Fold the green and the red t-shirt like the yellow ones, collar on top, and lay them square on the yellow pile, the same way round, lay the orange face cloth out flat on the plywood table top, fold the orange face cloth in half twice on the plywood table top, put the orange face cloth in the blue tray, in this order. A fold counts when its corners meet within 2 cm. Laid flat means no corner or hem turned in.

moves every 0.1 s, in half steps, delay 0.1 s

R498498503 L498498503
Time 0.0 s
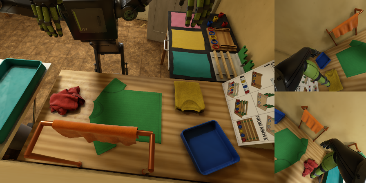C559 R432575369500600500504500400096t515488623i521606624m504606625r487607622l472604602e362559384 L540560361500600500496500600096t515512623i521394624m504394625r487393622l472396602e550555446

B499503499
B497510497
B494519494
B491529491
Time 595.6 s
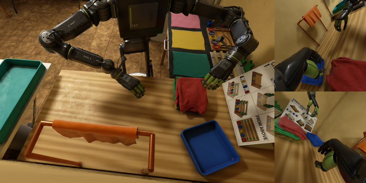C559 R495666349541587471571450450032t515523624i521570625m504570625r487571622l472572609e386613398 L580642345486598490577517561026t515474624i521433625m504433626r487432622l472430610e628610429

B497477433
B497479440
B498483450
B499487464
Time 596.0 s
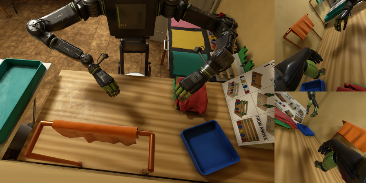C559 R463666353535586464560450437032t515523624i521570625m504570625r487570622l472572609e366613421 L546642332485599493588517545026t515474624i521433625m504433626r487432622l472430610e610610407

B499492479
hold
hold
hold
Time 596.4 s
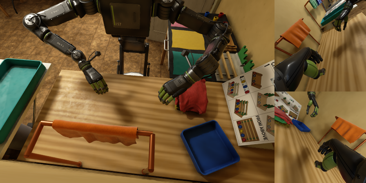C559 R454666355533586462556450434032t515523624i521570625m504570625r487570622l472572609e363613426 L536642330484599494590517540026t515474624i521433625m504433626r487432622l472430610e606610403

hold
hold
hold
R494494498503500500500 L497496498503494500500
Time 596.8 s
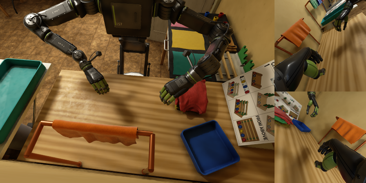C559 R455666355532587462556450434032t515523624i521570625m504570625r487570622l472572609e363613426 L537642330484598493590517540026t515474624i521433625m504433626r487432622l472430610e606610403

R490488493506498499500t500501500m500499500 L497494493507488500500
R482484487507496500500 L497494488513480502500
R477480484512496501500r500499500l500499500 L494494484515474503500
R475476480513498499500i500499500 L493492483517472504500
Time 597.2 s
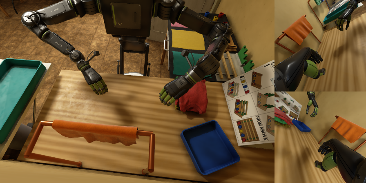C559 R452664353533588467557453433031t515524624i521570625m504570625r487570622l472572609e363605424 L536641328483599499584515551026t515474624i521433625m504433626r487432622l472430610e605609401

R476476478513498499500i499500500 L494492481515472506500
R476478478513500499500t500505499i500498499m500498499 L496492482515474506500
R476476478513500499500t500501500i500500501m500499500 L496492482515474506500
R475476480514500498500t500504500i500498500m500499500 L494492481514472508500
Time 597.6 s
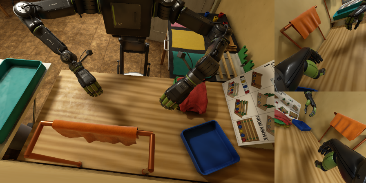C559 R447660348534591476557459429028t515526624i521569625m504569625r487570622l472572609e365592421 L534640324479597507572510569026t515474624i521433625m504433626r487432622l472430610e602609398

R474476479514500498500t500498500i500501500m500501500r500499500l500499500 L494494481513472509500
R475476477514502498500t500499500i500499499m500500501 L494494481515472510500
R476476475515504496500m500499500 L493492483513474512500
R477476474515504496500i500499500m500499500e527460483 L493492483513474512500
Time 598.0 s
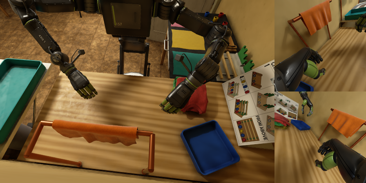C559 R441655343536592485556466425028t515526624i521569625m504569626r487569622l472571609e371578418 L533639319469594513555506584026t515474624i521433625m504433626r487432622l472430610e600608396

R477476474515504496500t500499500i500502500e519478487 L494490481512474514500
R477478474516504494500t500503499i500499500m500499499e517486487 L492488480510474514500
R478478472516506492500t500499500i500502500m500499500e516492484 L492490477510474514500
R481474469516506492500t500503500i500499500m500499500e517494483 L492490477510474517500
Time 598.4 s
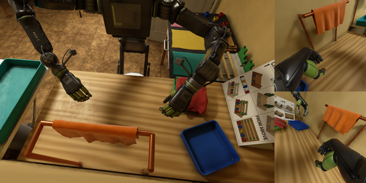C559 R436650337540591495552473419027t515526624i521569625m504567625r487569622l472571609e375574415 L531637314457589514537503593026t515474624i521433625m504433626r487432622l472430610e599608394

R481472469516508492500t500500501i500499501m500500501r500499500l500499500e517494483 L492490477509474519500
R483472466517508490500t500503500i500498500m500499500e516502482 L492490477506474519500
R484472464517510487500t500499500m500501500e515508479 L489488477505476521500
R486474461518512486500t500499500i500499500e516514474 L487488476504476522500
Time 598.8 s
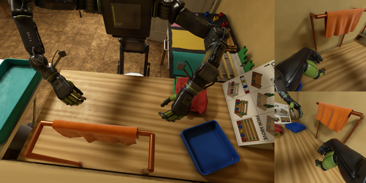C559 R433644330547588504546480413025t515528624i521568625m504567625r487568622l472570609e378574411 L528635308443581510518500598026t515474624i521433625m504433626r487432622l472430610e598609393

R487472456517514483500m500501500e521514471 L487488473502478521500
R490472456516516482500e523512472 L487490473501480523500
R493474458516518482500 L489490475501480523500
R494474461514522480500 L490486476499480519500
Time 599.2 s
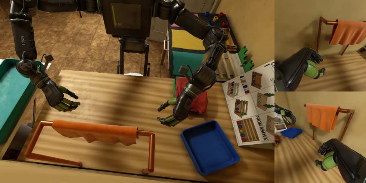C559 R430639320559580509533486407026t515526624i521567625m504568625r487568622l472570609e382576406 L525633302428570501501500600026t515474624i521433625m504433626r487432622l472430610e597611392

R492476463512524479500 L487488476499482519500e491498491
R492476467510524480500 L486490478497486518500e490500490
R492480470508524481500 L487488481497488515500e488506489
R492482470507526480500 L486490482497488515500
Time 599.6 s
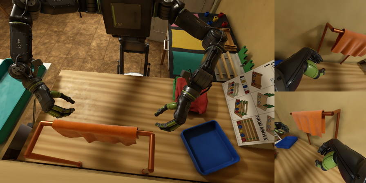C559 R429634311572570505515492401026t515526624i521567625m504568625r487568622l472570609e384578404 L522630296420560491489500599026t515474624i521433625m504433626r487432622l472430610e595611391

R494484471506526482500 L487488483497488515500
R494484474504526481500 L488490482498490513500
R494484474504526481500 L488492482498492513500
R494486474501526481500 L487490483498492513500
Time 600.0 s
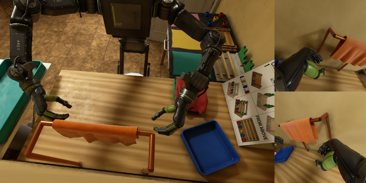C559 R428630304581558493494495400026t515526624i521567625m504568625r487568622l472570609e383580403 L519628291415550484481500598026t515474624i521433625m504433626r487432622l472430610e593613389

R496486475501526481500 L489488485496492512500
R497486476500526480500 L489488485496492512500
R499486474498528482500 L489490485496494512500
R499488474497528483500 L489490485496496512500
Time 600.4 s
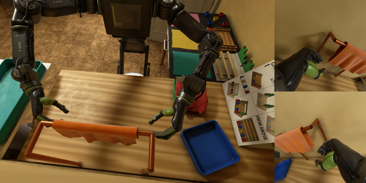C559 R428627297585546476474498403026t515526624i521567625m504568625r487568622l472570609e382583404 L516626287412542478476500597026t515474624i521433625m504433626r487432622l472430610e590614387

R499488477496526482500 L488492486497496510500
R498490482496520485500 L491492489497496508500
R498492489497516490500 L493494493498498506500
R499494494
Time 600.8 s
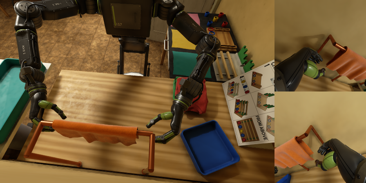C559 R427625291585536461458500409026t515526624i521567625m504568625r487568622l472570609e379589404 L514624283410535475473500596026t515474624i521433625m504433626r487432622l472430610e588615386

hold
hold
L500496503
hold
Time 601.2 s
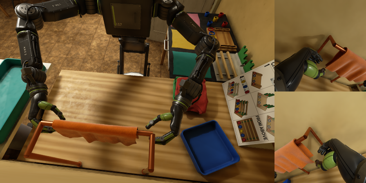C559 R427624291584535458456500410026t515526624i521567625m504568625r487568622l472570609e379590404 L514624282409534475473500596026t515474624i521433625m504433626r487432622l472430610e587616385

hold
R503500502500500497500 L495498504
R509502501 L489498502499500502500
R514504498500500497500 L483498500
R518506496500498497500 L480500500499500502500
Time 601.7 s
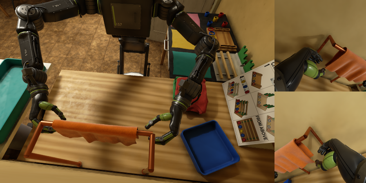C559 R428625290585533458456500410026t515526624i521567625m504568625r487568622l472570609e380591403 L512624282409533475473500596026t515474624i521433625m504433626r487432622l472430610e586616385

R520506497498498496500 L479500502498502503500
R520504500 L479502502
R522504501500498497500 L480500503499502504500
R522504501498498496500 L479498505499502504500
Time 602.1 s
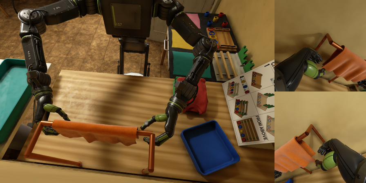C559 R433626289586531459457500410026t515526624i521567625m504568625r487568622l472570609e381595402 L508625282408532476474500597026t515474624i521433625m504433626r487432622l472430610e584617383

R522504501498498496500 L478498506500502503500
R523502502500496497500 L479498509499502502500
R525498503498498499500 L477498511499502502500e492496494
R525498503 L478498514
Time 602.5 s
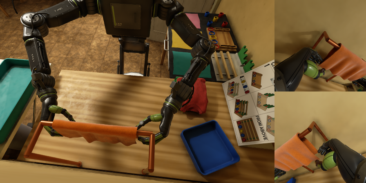C559 R438627289587529461459501409026t515526624i521567625m504568625r487568622l472570609e382598400 L503625283407529477476500597026t515474624i521433625m504433626r487432622l472430610e582617382

R522498504 L478496514
R522496504 L480496510
R518498503 L483498507
R515500503 L485498507
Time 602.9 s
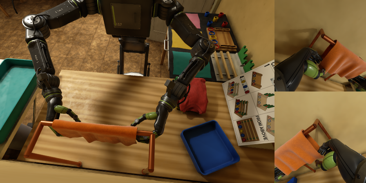C559 R443627289587529460459500409026t515526624i521567625m504568625r487568622l472570609e383599399 L499625284407529477476500597026t515474624i521433625m504433626r487432622l472430610e581617382

hold
hold
R500496503
hold
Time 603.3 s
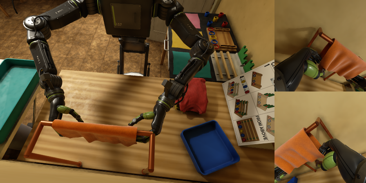C559 R444628289587529460459500409026t515526624i521567625m504568625r487568622l472570609e384600399 L498625285407529477476500597026t515474624i521433625m504433626r487432622l472430610e581618382

hold
hold
hold
hold
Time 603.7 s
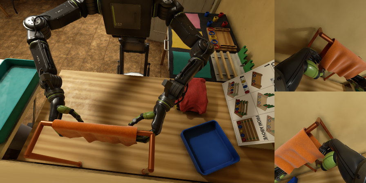C559 R444627289587529460459500409026t515526624i521567625m504568625r487568622l472570609e384600399 L498625285407529477476500597026t515474624i521433625m504433626r487432622l472430610e581618382

R501498506 L501498506
hold
hold
R500498503
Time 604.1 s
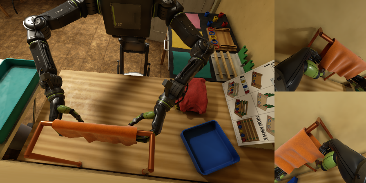C559 R444627289587529460459500409026t515526624i521567625m504568625r487568622l472570609e383600399 L498625285407529477476500597026t515474624i521433625m504433626r487432622l472430610e581618382

hold
L500498500
L501500496499502502500
L500500490499504502500
L502500484500504503500e481496489
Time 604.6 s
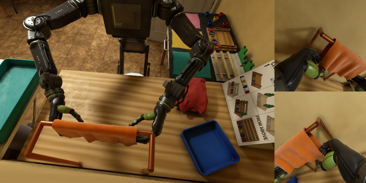C559 R444627289587529460459500409026t515526624i521567625m504568625r487568622l472570609e384600399 L498625283406528479478500598026t515474624i521433625m504433626r487432622l472430610e580617381

L502498487499504504500e481504492
L501498491e482514494
L502498497499502502500e485514494
hold
